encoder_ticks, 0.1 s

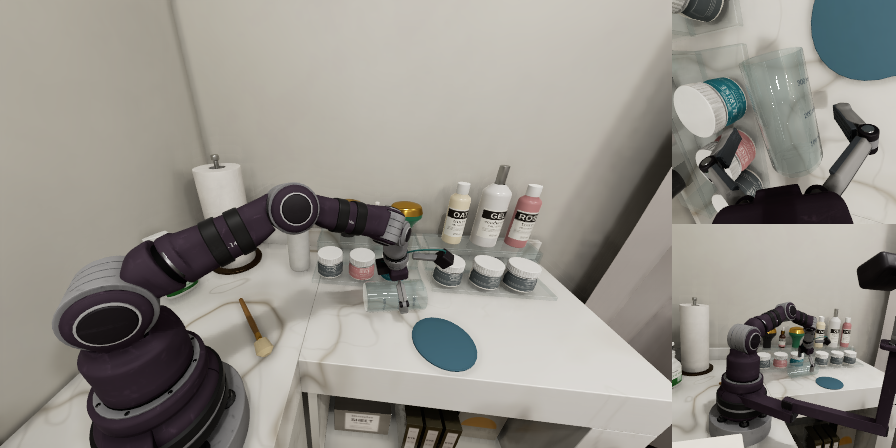R joints 5 66 -18 54 -35 34 -127, 417 -31 64, 37 13 -92, -54 -78 -33, 92. Camera 57 -268 418, 56 71 -44, 78 -62 0
2108,2800,1839,2661,1655,2437,606,92

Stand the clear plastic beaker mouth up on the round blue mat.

2118,2876,1860,2578,1676,2443,609,86
